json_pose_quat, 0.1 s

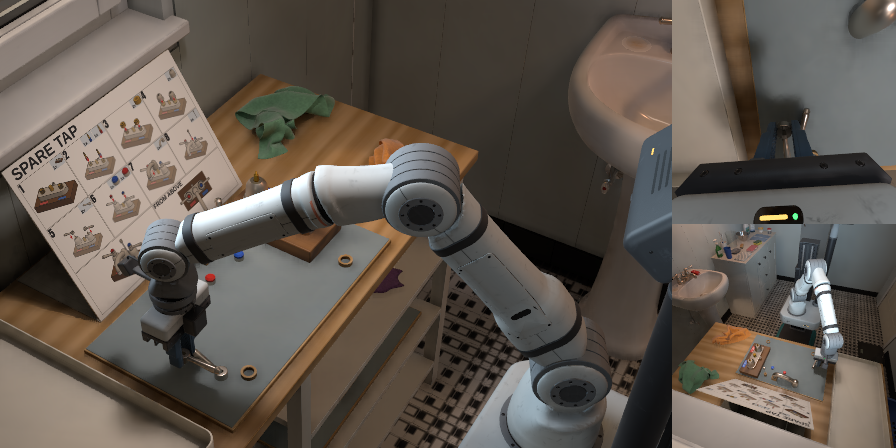R 582 277 63, 0 0 -100, 6 -100 0, 21. Base. Camera -123 968 1215, 39 -63 -67, -84 -54 1
{"arm": {"position": [0.582, 0.277, 0.063], "rotation": [0.002, 0.999, 0.032, 0.002], "gripper": 0.021}, "base": [0.000, 0.000, 0.000]}

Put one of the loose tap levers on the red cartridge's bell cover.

{"arm": {"position": [0.584, 0.235, 0.094], "rotation": [0.002, 1.000, 0.031, 0.001], "gripper": 0.010}}
